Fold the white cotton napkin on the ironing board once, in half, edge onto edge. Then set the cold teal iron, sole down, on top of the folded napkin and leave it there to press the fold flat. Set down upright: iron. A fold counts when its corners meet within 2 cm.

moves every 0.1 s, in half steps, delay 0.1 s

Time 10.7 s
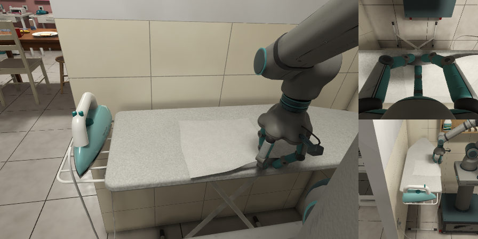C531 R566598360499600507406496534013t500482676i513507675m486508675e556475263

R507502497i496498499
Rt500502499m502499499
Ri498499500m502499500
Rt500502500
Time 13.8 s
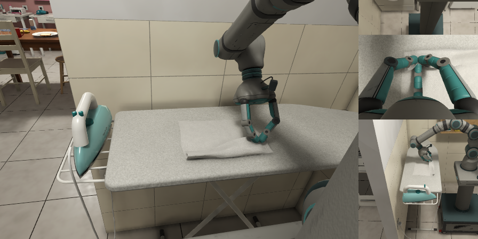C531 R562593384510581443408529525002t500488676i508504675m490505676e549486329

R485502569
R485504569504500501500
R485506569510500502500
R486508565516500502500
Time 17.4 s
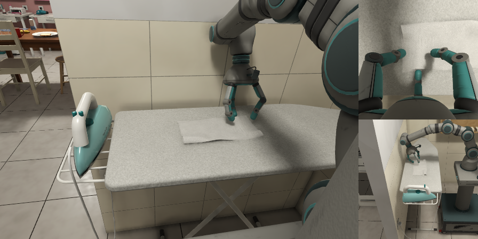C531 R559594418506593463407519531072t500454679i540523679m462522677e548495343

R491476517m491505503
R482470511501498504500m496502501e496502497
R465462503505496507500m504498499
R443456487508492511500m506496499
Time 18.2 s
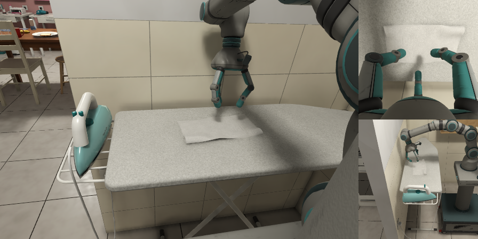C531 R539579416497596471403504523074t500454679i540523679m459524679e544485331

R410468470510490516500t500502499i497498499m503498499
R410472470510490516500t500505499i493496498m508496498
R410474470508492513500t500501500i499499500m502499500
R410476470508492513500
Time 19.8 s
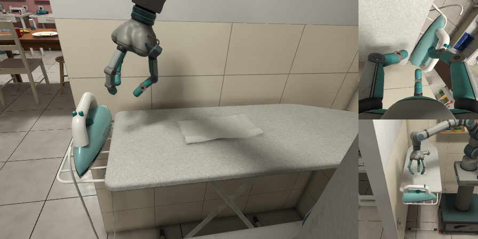C531 R456559390465593492407465492062t500459679i535520679m465520679e534474305

R411506472505496509500
R425510474503496507500
R444506481503498505500
R473502492
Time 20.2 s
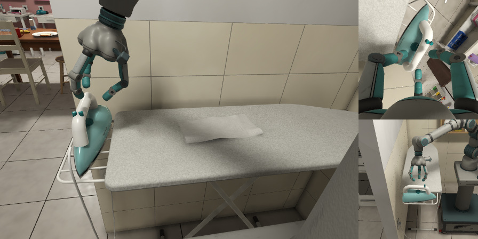C531 R438560384461592493409460487062t500459679i535520679m465520679e529477305

R494500499500500502500
hold
hold
hold
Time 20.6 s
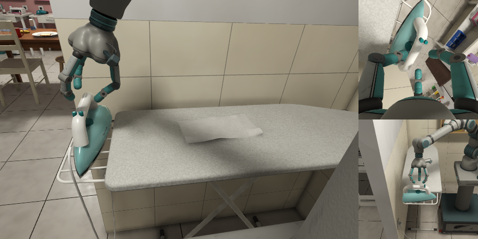C531 R436560383460591493409460487062t500459679i535520679m465520679e529477305

R491524503500498500500
R481548505500496500500
R477560503500496500500
R478552501t500504500i496498500m505497500
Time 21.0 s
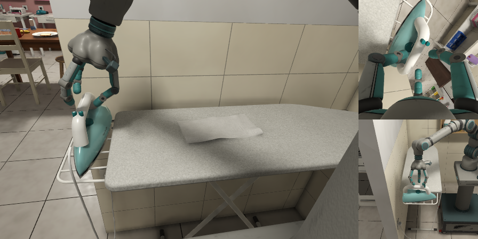C531 R433567384460592492410460485062t500459679i535520679m465520679e525480308

R480546499
R484534498t500504500i496498500m505497500
R492518499t500504500i496498500m505497500
Rt500504500i496498500m505497500
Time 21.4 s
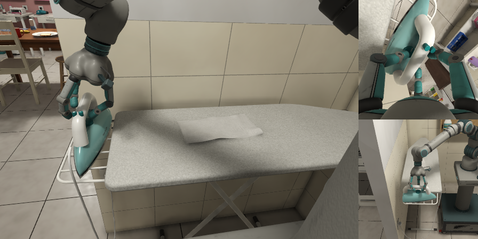C531 R429576384460591492410460485052t500463679i532518679m470518679e522482310

Rt500504500i496498500m505497500
Rt500504500i496498500m505497500
Rt500504500i496497500m505497500
Rt500504500i496497500m505497500
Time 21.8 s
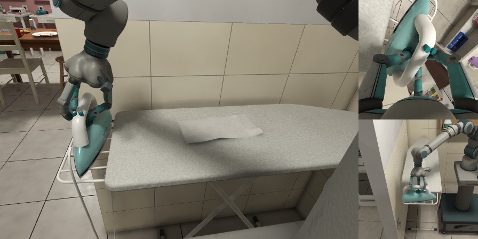C531 R430577384460591493410459485041t500469679i527516679m476514679e522482310

Rt500504500i496497500m505497500
Rt500504500i495498500m505497499
Rt500504500i495498500m505497499
Rt500504500i495498500m505497500
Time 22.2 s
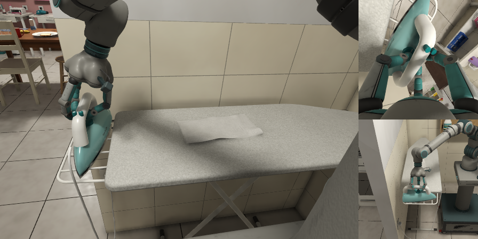C531 R430577384460591493410459485029t500474679i522513679m482511679e522482310

Rt500499500i495497500
Rt500499500i495497500m504498500
Ri495497500m505497500
Ri495497500m505497500
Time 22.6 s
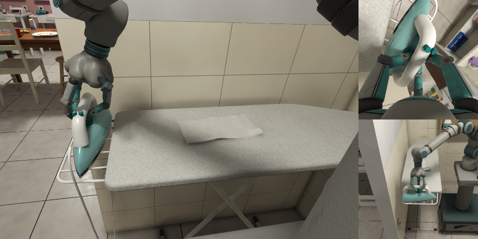C531 R430577384460591493410459485021t500474679i516510679m486508679e522482310

Ri495497500m505497500
Ri495497500m506496499
Ri495497499m506496499
Ri494496499
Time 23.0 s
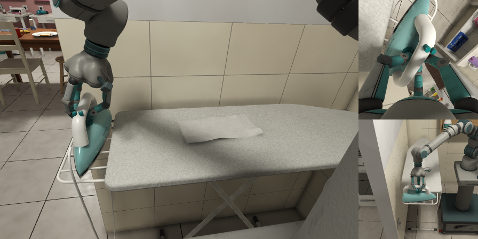C531 R429577384460591493410459485014t500473679i511507680m491506680e522482310

Rt500508497i490494494m510493493
Rt500523488i472483477m529482475
Rt500536477i459476456m543474454
Rt500539473i456475449m545473447
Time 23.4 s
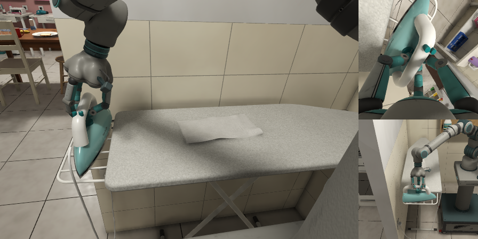C531 R429577384460591492410460485005t500477678i507503678m494503678e522482310

Rt500536474i456478451m544477449
Rt500533476i457481454m543480452
hold
hold
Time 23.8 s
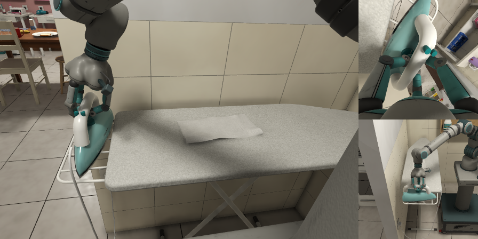C531 R430578384460591492410459485002t500481676i507498675m495498676e522483310

hold
R500462500
R502434500
R512422504500504498500
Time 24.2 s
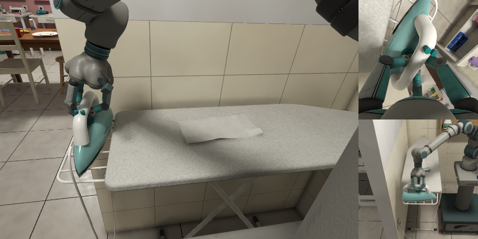C531 R429574384460591492410459485002t500481676i507498675m495498676e523481309

R531428507500510498500
R559448513500520498500
R582470519501530496500
R594492521499534496500
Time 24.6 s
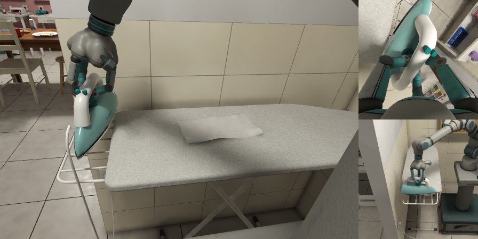C531 R438562386459591497409459495002t500481675i507498675m495498676e532476304

R596492521501536496500
R594492523501536496500
R594492523501536496500
R594492521499536496500
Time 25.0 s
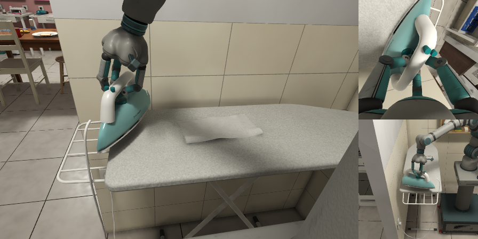C531 R459562392461592508411460520002t500481675i507498675m495497676e542472296

R594490521499536496500
R594492523501536496500
R594492523501536496500
R594492521499536496500
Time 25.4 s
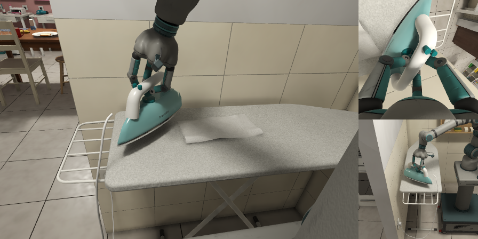C531 R480562397465592518419461544002t500481675i507498675m495497676e549471290

R592492521499536496500
R592490522501536496500
R592490522501534496500
R594492523499536496500
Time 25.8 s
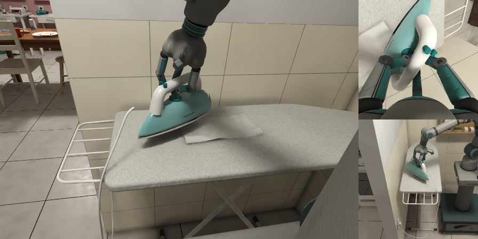C531 R500562402472592527434462565002t500481675i507498675m495497676e553470285

R594492521499536496500
R592490521499536496500e506506491
R592490522499536496500
R592492522499536496500
